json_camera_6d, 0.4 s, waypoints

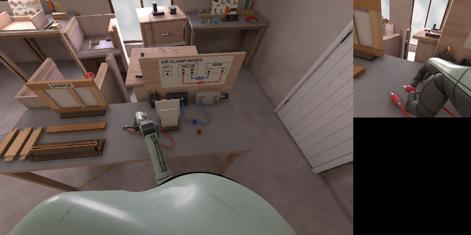R -262 50 901, -46 46 76, -2 -86 51, 3, tips 21 40 127, 24 70 131, 8 55 75, -14 52 66. Base. Head 28 53. Camera 1601, 0 -60 -80
{"arm": {"position": [-0.262, 0.050, 0.901], "rotation": [-0.888, -0.214, -0.407, -0.024, -0.862, 0.506], "gripper": 0.003, "thumb": [0.021, 0.040, 0.127], "index": [0.024, 0.070, 0.131], "middle": [0.008, 0.055, 0.075], "ring": [-0.014, 0.052, 0.066]}, "base": [0.000, 0.000, 0.000], "head": [0.495, 0.930]}

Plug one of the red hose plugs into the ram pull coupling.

{"arm": {"position": [-0.221, 0.072, 0.837], "rotation": [-0.876, 0.025, -0.481, -0.218, -0.911, 0.350], "gripper": 0.000, "thumb": [0.025, 0.059, 0.117], "index": [0.029, 0.051, 0.119], "middle": [0.008, 0.054, 0.075], "ring": [-0.014, 0.051, 0.067]}, "base": [0.000, 0.000, 0.000], "head": [0.495, 0.930]}
